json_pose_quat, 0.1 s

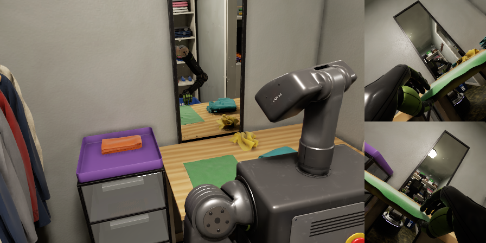R 440 -117 802, 83 18 -53, 52 11 85, 18, tips 15 31 124, 21 63 125, 4 64 125, -12 65 122, -27 67 109. L 439 118 802, 83 -17 -53, -52 11 -85, 19, tips 15 -29 125, 21 -63 126, 4 -63 126, -13 -65 122, -27 -65 109. Base. Camera -411 350 1580, 90 -17 -40, -21 -98 -6
{"right": {"position": [0.440, -0.117, 0.802], "rotation": [0.305, 0.548, 0.681, 0.378], "gripper": 0.018, "thumb": [0.015, 0.031, 0.124], "index": [0.021, 0.063, 0.125], "middle": [0.004, 0.064, 0.125], "ring": [-0.012, 0.065, 0.122], "little": [-0.027, 0.067, 0.109]}, "left": {"position": [0.439, 0.118, 0.802], "rotation": [0.306, -0.551, 0.678, -0.378], "gripper": 0.019, "thumb": [0.015, -0.029, 0.125], "index": [0.021, -0.063, 0.126], "middle": [0.004, -0.063, 0.126], "ring": [-0.013, -0.065, 0.122], "little": [-0.027, -0.065, 0.109]}, "base": [0.000, 0.000, 0.000]}

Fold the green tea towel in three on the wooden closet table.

{"right": {"position": [0.439, -0.117, 0.808], "gripper": 0.011, "thumb": [0.015, 0.034, 0.124], "index": [0.021, 0.058, 0.125], "middle": [0.004, 0.059, 0.125], "ring": [-0.012, 0.060, 0.122], "little": [-0.027, 0.062, 0.109]}, "left": {"position": [0.438, 0.118, 0.808], "gripper": 0.010, "thumb": [0.015, -0.034, 0.125], "index": [0.021, -0.057, 0.126], "middle": [0.004, -0.057, 0.126], "ring": [-0.013, -0.059, 0.122], "little": [-0.027, -0.060, 0.109]}}
